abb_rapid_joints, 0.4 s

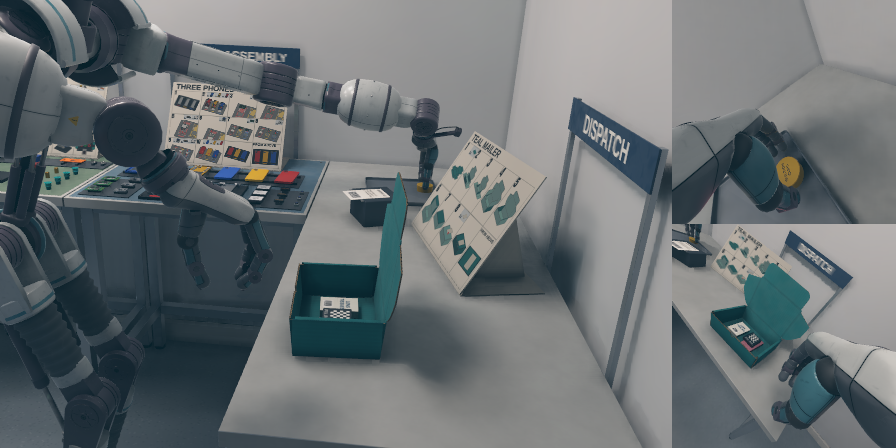R joints 64 107 -62 127 86 -35 7, 483 -493 1050, 0 0 -100, 95 32 0, 36, tips 21 30 153, 30 86 154, 6 86 154. L joints 87 36 -69 39 36 -80 91, 896 603 891, 0 0 -100, -10 -99 0, 65, tips 22 -15 153, 30 -101 155, 6 -101 155. Torso joints 515. Base. Camera 672 -1303 1447, -3 93 -36, 100 5 4
T_ROB_R: MoveAbsJ [64.1,106.5,-62.1,126.5,86.1,-34.6,7.1], vmax, fine, tool0;
T_ROB_R: g_MoveTo 35.8;
T_ROB_R: Set_thumb [21.3,29.9,153.3];
T_ROB_R: Set_index [30.0,85.8,154.3];
T_ROB_R: Set_middle [5.6,86.3,154.3];
T_ROB_L: MoveAbsJ [86.5,36.0,-69.2,39.1,35.9,-80.5,91.2], vmax, fine, tool0;
T_ROB_L: g_MoveTo 65.4;
T_ROB_L: Set_thumb [21.5,-15.0,153.4];
T_ROB_L: Set_index [29.8,-100.6,154.6];
T_ROB_L: Set_middle [5.7,-101.0,154.5];
Set_torso [515.1];
Set_base [0.0,0.0,0.0];

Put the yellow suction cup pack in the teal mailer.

T_ROB_R: MoveAbsJ [64.2,106.6,-62.1,126.5,86.1,-34.5,7.2], vmax, fine, tool0;
T_ROB_R: g_MoveTo 36.0;
T_ROB_R: Set_thumb [21.7,29.8,153.3];
T_ROB_R: Set_middle [5.7,86.8,154.3];
T_ROB_L: MoveAbsJ [85.9,35.2,-69.0,37.6,35.5,-79.2,91.3], vmax, fine, tool0;
T_ROB_L: g_MoveTo 65.9;
T_ROB_L: Set_thumb [21.6,-14.7,153.4];
T_ROB_L: Set_index [29.7,-100.4,154.7];
T_ROB_L: Set_middle [5.8,-100.8,154.6];
Set_base [-0.1,0.0,0.0];
